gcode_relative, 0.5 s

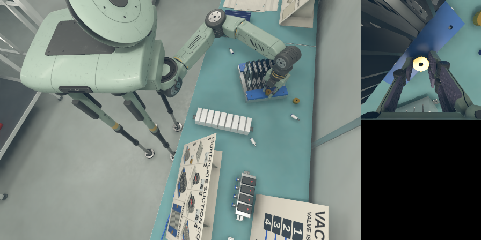R 722 23 74, 0 0 -100, 76 -65 0, 29. Base. Camera 434 -504 947, -15 37 -91, 99 8 -13

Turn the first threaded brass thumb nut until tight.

G91 G1 X0.4 Y0.8 Z-0.1 A0.1 B-0.2 C-17.7 S23.9
